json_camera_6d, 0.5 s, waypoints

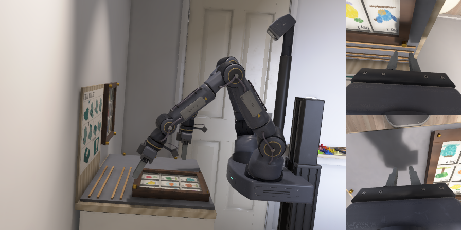R 53 202 1741, -11 99 11, 4 12 -99, 30. L -140 225 1359, -52 85 9, 3 12 -99, 28. Base. Camera 1332, 8 -99 -11
{"right": {"position": [0.053, 0.202, 1.741], "rotation": [0.994, 0.101, 0.051, 0.039, 0.118, -0.992], "gripper": 0.030}, "left": {"position": [-0.140, 0.225, 1.359], "rotation": [0.856, 0.509, 0.089, 0.032, 0.121, -0.992], "gripper": 0.028}, "base": [0.000, 0.000, 0.000]}

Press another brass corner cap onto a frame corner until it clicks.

{"right": {"position": [0.033, 0.182, 1.947], "rotation": [0.995, 0.092, 0.049, 0.038, 0.117, -0.992], "gripper": 0.030}, "left": {"position": [-0.140, 0.226, 1.358], "rotation": [0.857, 0.508, 0.090, 0.032, 0.121, -0.992], "gripper": 0.028}, "base": [0.000, 0.000, 0.000]}
